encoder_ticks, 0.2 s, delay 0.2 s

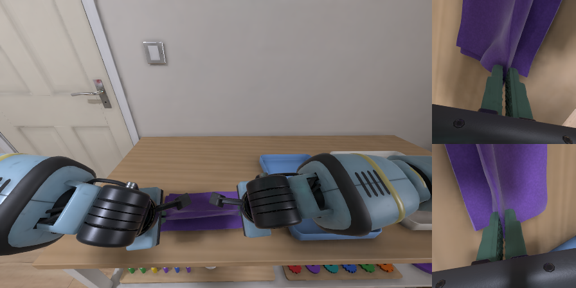R joints 131 31 -99 126 60 -82 3, 496 -76 808, 49 7 -87, 86 9 50, 5. L joints 142 39 -110 135 62 -80 15, 473 150 811, 50 3 -87, -86 -9 -50, 6. Torso joints 268. Base. Head 0 32. Camera 245 0 1190, 85 0 -53, 0 -100 0
3540,2396,924,3476,2735,1117,2078,5,3665,2495,795,3580,2757,1140,2222,6,268,0,0,2048,2048,2412

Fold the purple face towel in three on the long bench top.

3539,2397,921,3519,2710,1095,2117,0,3672,2492,785,3612,2744,1129,2256,7,267,0,0,2048,2048,2413
